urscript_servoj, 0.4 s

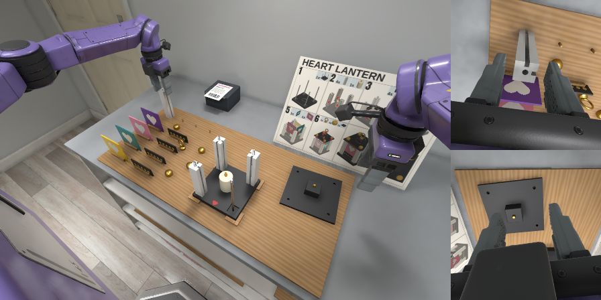R joints 113 53 62 83 74 99 -106, 566 -346 192, 0 0 -100, -98 -19 0, 55. L joints 91 36 83 46 63 103 -22, 656 369 142, 0 0 -100, 2 -100 0, 48. Torso joints 780. Base. Camera 173 -265 580, 55 41 -73, 55 -83 -5
servoj([1.9652, 0.9318, 1.0821, 1.4495, 1.2935, 1.7309, -1.8501]) # right
rq_move(105) # right
servoj([1.5804, 0.6315, 1.4466, 0.7963, 1.0988, 1.7972, -0.3844]) # left
rq_move(126) # left
set_torso([0.780])
set_base([0.000, 0.000, 0.0000])

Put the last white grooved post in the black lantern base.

servoj([1.4953, 0.6081, 1.4617, 0.7551, 1.1211, 1.7027, -0.3663]) # left
set_base([0.000, 0.000, -0.0001])
